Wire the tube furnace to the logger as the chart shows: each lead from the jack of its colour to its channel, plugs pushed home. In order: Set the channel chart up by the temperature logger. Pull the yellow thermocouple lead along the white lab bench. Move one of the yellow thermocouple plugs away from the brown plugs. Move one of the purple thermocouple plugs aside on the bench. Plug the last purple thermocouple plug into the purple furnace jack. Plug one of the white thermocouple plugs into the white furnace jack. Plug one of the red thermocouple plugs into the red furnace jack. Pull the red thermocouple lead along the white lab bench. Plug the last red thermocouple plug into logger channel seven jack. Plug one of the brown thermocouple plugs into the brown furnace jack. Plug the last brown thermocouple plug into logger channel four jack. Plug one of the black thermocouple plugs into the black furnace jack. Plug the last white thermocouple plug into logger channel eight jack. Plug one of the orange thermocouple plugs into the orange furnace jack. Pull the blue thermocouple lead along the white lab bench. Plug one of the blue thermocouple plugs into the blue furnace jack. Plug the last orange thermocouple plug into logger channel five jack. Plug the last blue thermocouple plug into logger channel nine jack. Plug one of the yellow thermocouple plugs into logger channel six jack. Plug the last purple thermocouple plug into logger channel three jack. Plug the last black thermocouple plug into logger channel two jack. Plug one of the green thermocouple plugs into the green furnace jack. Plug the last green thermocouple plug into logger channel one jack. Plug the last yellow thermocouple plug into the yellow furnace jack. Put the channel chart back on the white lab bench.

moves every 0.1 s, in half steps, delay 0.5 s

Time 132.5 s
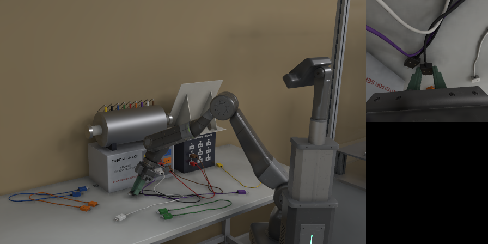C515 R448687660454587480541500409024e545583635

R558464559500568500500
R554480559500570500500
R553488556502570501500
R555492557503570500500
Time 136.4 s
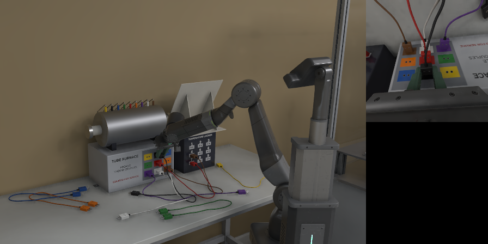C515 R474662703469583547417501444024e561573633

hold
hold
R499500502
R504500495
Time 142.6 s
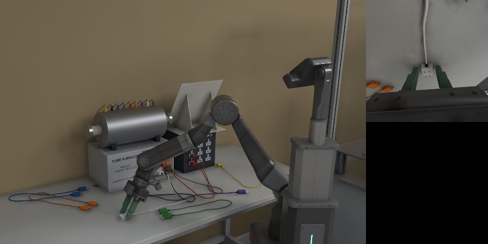C515 R443695613459587472556500417039e538585615

hold
hold
hold
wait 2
R504486501
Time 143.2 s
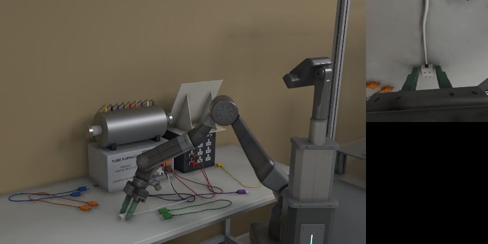C515 R442695613459587472556500417027e538585615

R508472503500502500500
R515446506500506500500
R523424512500508500500
R542410530500514500500
R560410550500520500500
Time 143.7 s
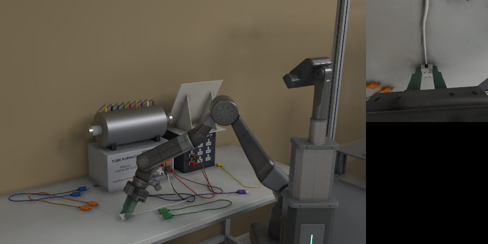C515 R443694613459587472556500417024e539585615

R576424565500528500500
R589446572500532500500
R594466578500534500500
R598478583500536500500
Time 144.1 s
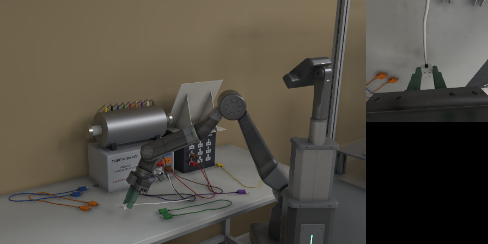C515 R448680616457587475551500414024e549577615

R600482584501538498500
R602482584501538498500
R601484582501538498500
R598486583500538500500
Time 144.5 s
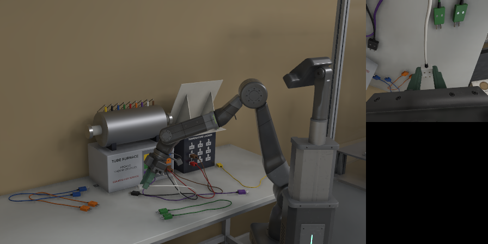C515 R465667631452586485530500405024e570567618

R595486588501538498500
R593484589501538498500
R596484586501538498500
R601486582501538498500
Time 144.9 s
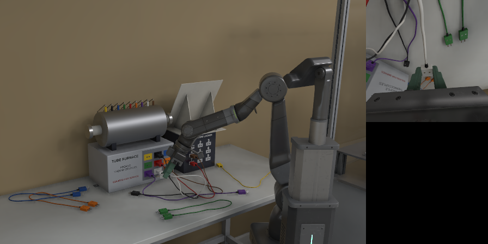C515 R486663649450586498503500400024e588563618

R601484582501538498500
R598482583501540498500
R596482589501540498500
R594486592501540498500
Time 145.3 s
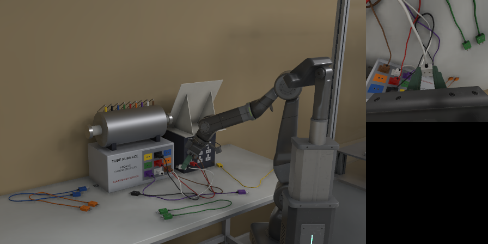C515 R506660667451587512476500403024e601561617

R589496596501538498500
R580508597501538498500
R556530604501536498500
R528552609501530498500
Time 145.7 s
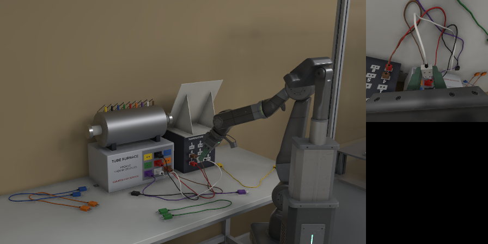C515 R527656684457587525450500413024e609561612

R494572604501522498500
R471582595500516500500
R458582583500510500500
R453574575502506501500
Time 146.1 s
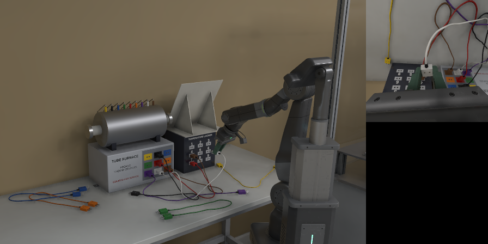C515 R543658705465587535429500430024e605561616

R457556560502504501500
R463538548
R474520533503502500500
R483510520
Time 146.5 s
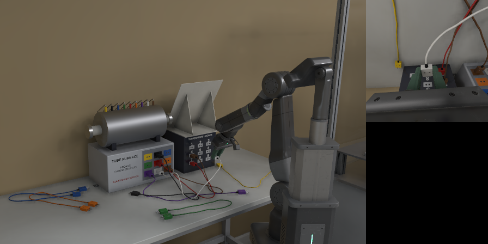C515 R539674725470587539420500440024e588565637

R494504508500500500500
R499500502
hold
hold
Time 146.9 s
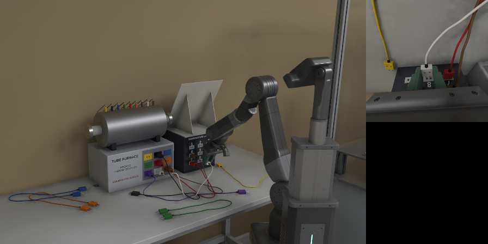C515 R531683736471587540419500442024e578571649

hold
hold
hold
R502498497
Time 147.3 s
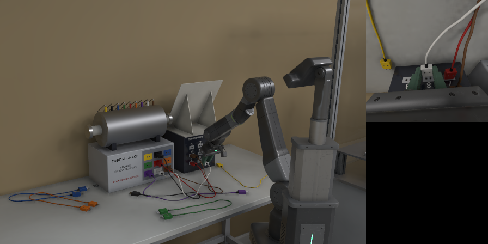C515 R530684737472587540419500442024e577572651

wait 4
R499500504
R497500508
R497500508
R495498506
R495498506
R495498506
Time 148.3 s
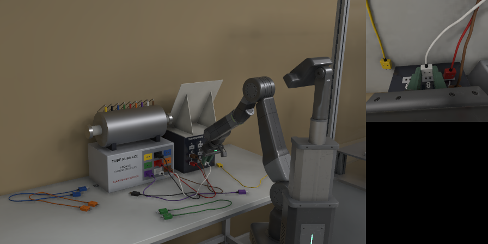C515 R530684737471587540419500442024e577572651

R498500506502502501500
hold
hold
hold
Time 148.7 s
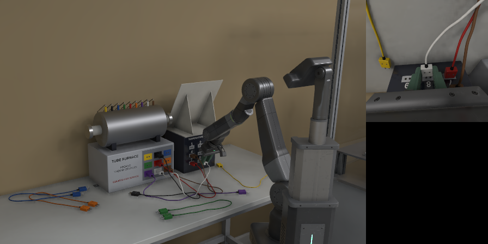C515 R529684738472587540419500442024e576572652

R499500504
R497500508
R495502511500500500500
R495502511
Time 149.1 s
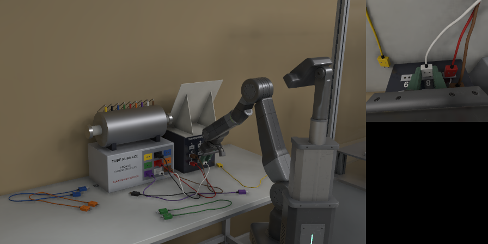C515 R528684739471587541418500442024e576573652

R495502511
R492502511
R491502513
R491502513
hold
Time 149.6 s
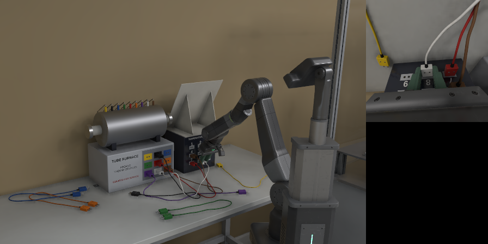C515 R527684740471587540419500442024e575573653

hold
R500502503
R505502496
R506502495
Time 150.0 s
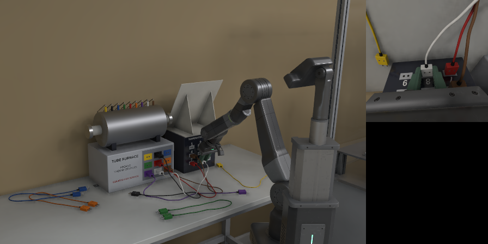C515 R527684741472587540418500442024e574574654

hold
hold
R501498498500500500500
hold
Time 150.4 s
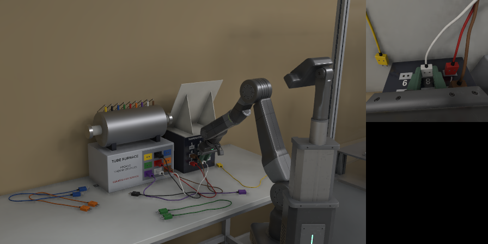C515 R527684741472587540418500442024e575573654

hold
hold
R504498498500500500514
R504498498500500500510
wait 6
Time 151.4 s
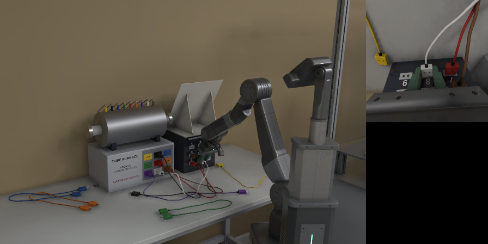C515 R527684741471586541418500442024e575573653

R502494497
R506484492498498499500
R513466482
R518438468500496500500
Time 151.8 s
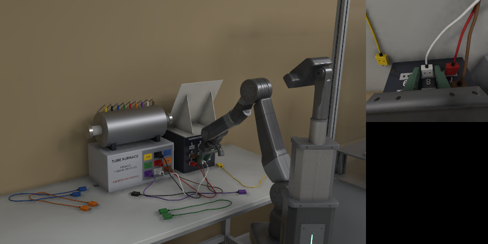C515 R527684741471586541418500442034e575573653

R517414456500488500500
R514396443500476500500
R505396435498460499508
R490410431498442499500
R475432432498430499500
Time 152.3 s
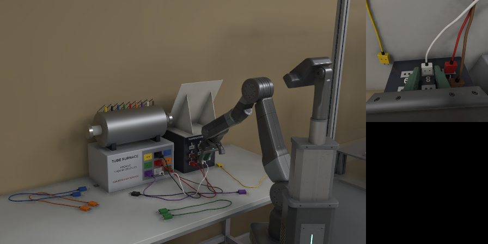C515 R529679739471587540419500441034e579570648

R464452437497424498500
R459466441497424498500
R454476444498424499500
R450482447498424499500
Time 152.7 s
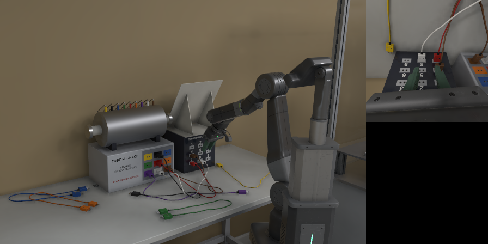C515 R530658726463587533434501425034e591564633

R450486449498424499500
R453486449500424497500
R456486451500428497500
R463486459498436499500
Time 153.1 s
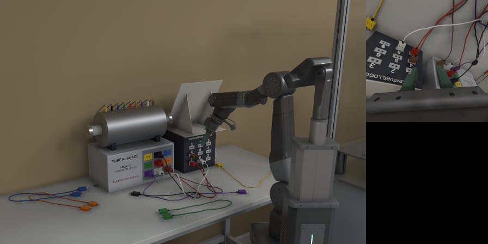C515 R523649713453588509482501402042e592563632

R471492469500446500500
R479496478500460500500
R489498487500474500500
R499498494500486500500
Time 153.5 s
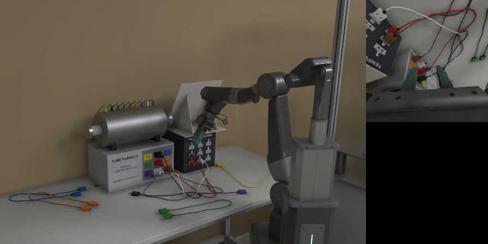C515 R512645702457589484536501407042e585566638

R502498497
hold
hold
hold
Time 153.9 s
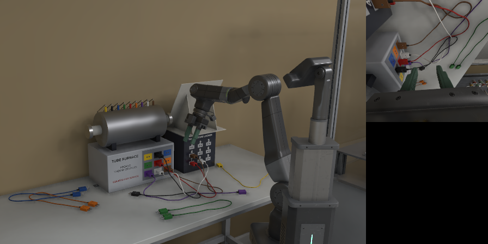C515 R506644697466589470567500425042e579568641

B499502500
B495508500
B489517500
B482527500
B476536500
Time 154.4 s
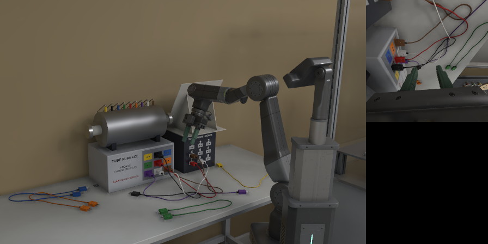C515 R506644696468589469570500428042e579568642

B471543500
B467549500
B464553500
B462555499
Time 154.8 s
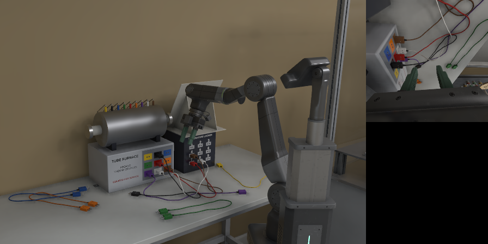C515 R500644692467589468570500428042e573568637

B463555499
B464553500
B467549500
B471543500
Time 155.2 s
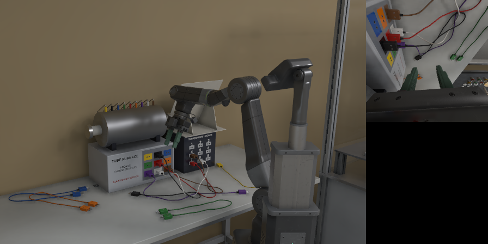C515 R480644678468589469570500428042e553568623

B476536500
B482527500
B489517500
B495507500
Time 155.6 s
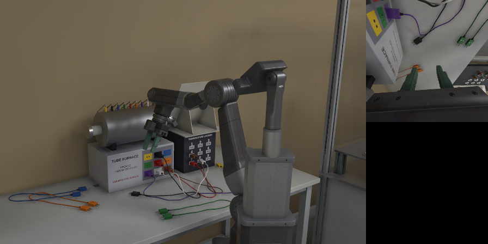C515 R458644662468589469569500428042e530568608

hold
hold
hold
hold
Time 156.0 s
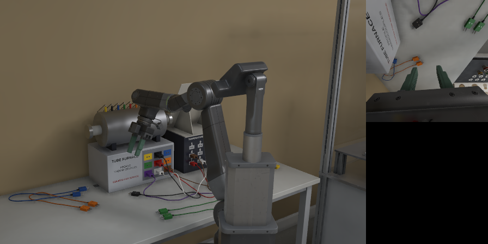C515 R446644654468589469569500428042e518568600

hold
hold
R508498489500496500500
R514500473500490500500
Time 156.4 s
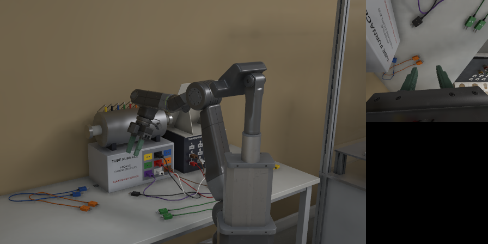C515 R446644654468589469569500428042e518568599

R515506452500478500500
R511516437501462498500
R495528432503446500500
R476536438503434500500
R461542445501428498500
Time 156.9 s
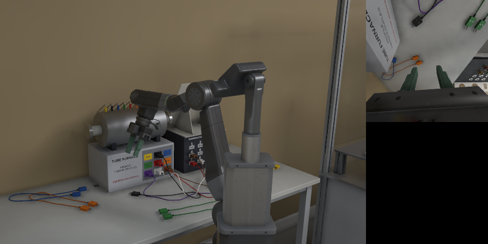C515 R446644653468589468571500429042e519568598

R451542452501428498500
R440542464502428501500
R431540475502428501500
R425538491502428501500
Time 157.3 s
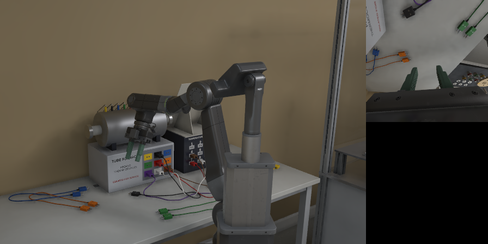C515 R446648640480590461589500455042e515568596

R423538504502430501500
R421542514502430501500
R422548520502430501500
R432558530502438501500
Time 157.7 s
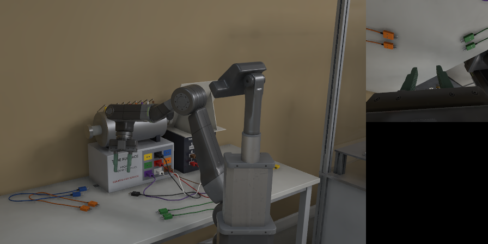C515 R435658631503590458600500507042e498576599

R444564536502450501500
R457558536500468503500
R465548529500484503500
R476532520
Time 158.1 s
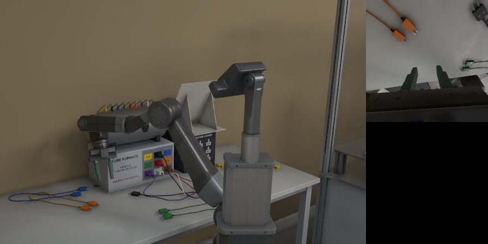C515 R418666633524591466582500557042e476592602

R483520510
R493508503
R500502500
hold
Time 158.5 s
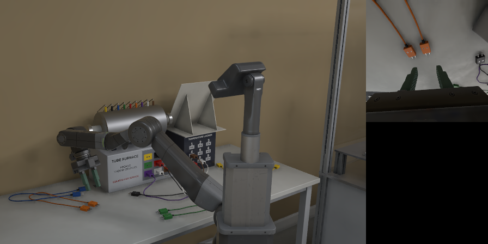C515 R406679640533591475560500580042e463608606

hold
R504504498
R505512496
R508526496500498500500
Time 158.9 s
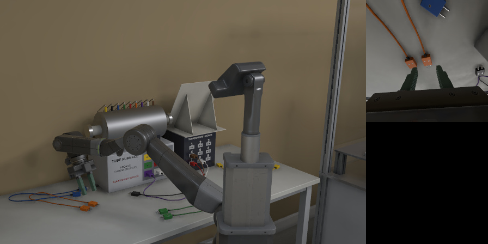C515 R402683642533591476559500580042e461612607

R509536494
R509538494
R507532493
R506524495500500500500
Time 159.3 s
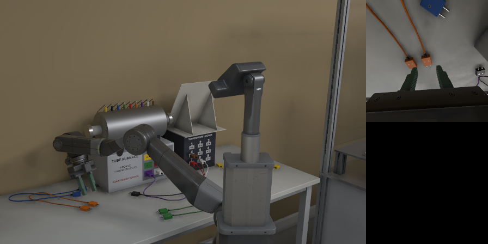C515 R403684642532591476560500580042e461612607

R505514496
hold
hold
R501498498500500500460
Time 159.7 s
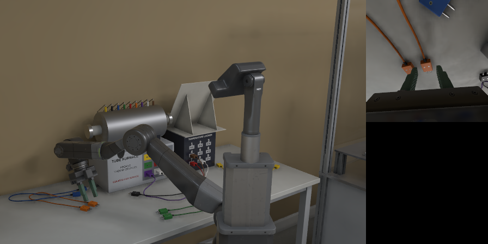C515 R404691641533591476559500581042e460612607

R501498498500500500460
R501498498500500500460
hold
hold
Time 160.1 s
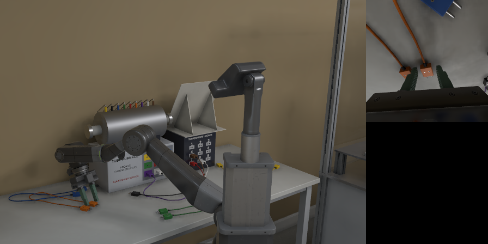C515 R405694640533591476559500581042e460613607

R502500501500500500476
hold
hold
hold
hold
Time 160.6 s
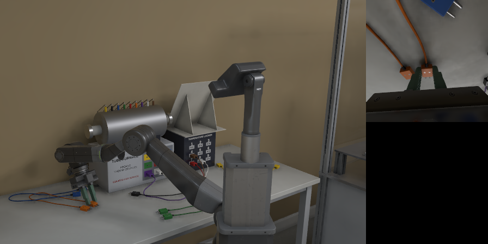C515 R405694640533591476559500581024e460613607

hold
R501488498
R502474497
R508448489502504501500
R515426476500506500500
R527406463500510500500
R541398453500516500500
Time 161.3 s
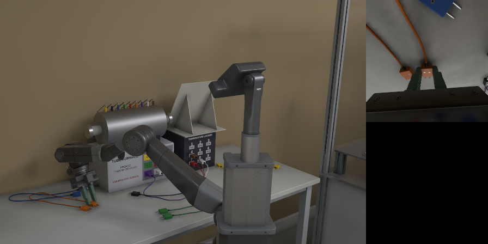C515 R405694641533591476559500581024e460613607

R565402458500532500500
R583416471500548500500
R595434492498562499500
R597450508498570499500
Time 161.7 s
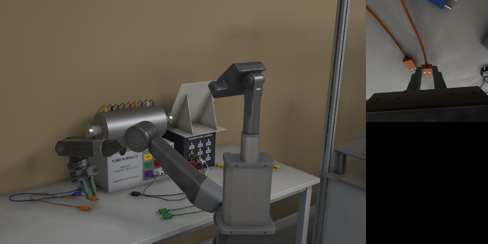C515 R406682637532591475561500579024e466604603

R593466518500572500500
R590478523500572500500
R587482526500572500500
R588482529500574500500
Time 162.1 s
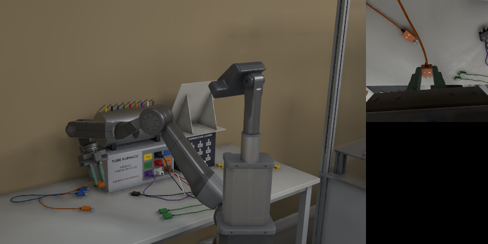C515 R421663630524592468580500559024e485584599

R588480529500574500500
R589480527500572500500
R592482526502572501500
R593482528503572500500
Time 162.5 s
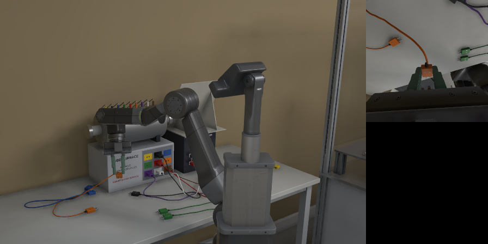C515 R440657634504591459600500510024e506572598

R593482525501572498500
R593484525500572500500
R590484525500572500500
R587482526501572498500
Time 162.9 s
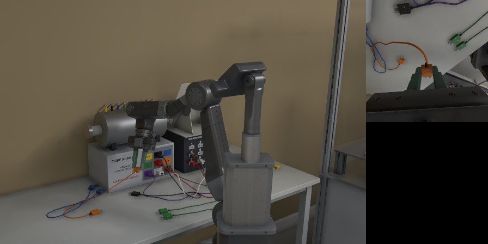C515 R458653640482591463590501457024e525565592

R583480525501572498500
R582480527501572498500
R586484527501572498500
R588488529500572500500
